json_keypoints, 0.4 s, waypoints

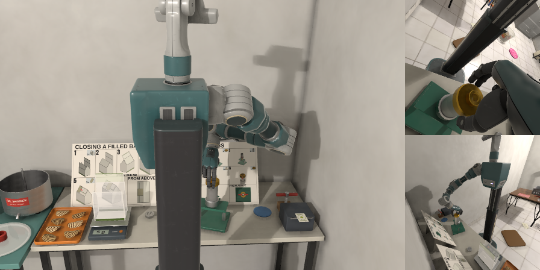R 371 -145 969, 0 0 -100, -97 24 0, 63, tips 15 7 125, 24 85 125, 6 86 126, -10 40 66, -22 39 59. Base. Camera -869 -4 1688, 92 -7 -38, -7 -100 2
{"arm": {"points": [371.3, -144.7, 1088.6, 411.7, -154.9, 968.6, 330.9, -134.9, 968.6], "thumb": [15.2, 7.3, 124.6], "index": [24.2, 85.2, 125.4], "middle": [6.3, 85.9, 125.8], "ring": [-10.3, 40.4, 65.8], "little": [-21.6, 38.8, 59.2]}, "base": [0.0, 0.0, 0.000]}

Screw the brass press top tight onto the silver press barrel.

{"arm": {"points": [371.6, -143.6, 1088.6, 393.4, -164.1, 968.7, 349.8, -124.1, 968.5], "thumb": [15.4, 12.5, 124.2], "index": [23.6, 78.1, 125.2], "middle": [6.4, 75.6, 125.2], "ring": [-10.3, 40.3, 65.0], "little": [-21.0, 38.9, 59.0]}}
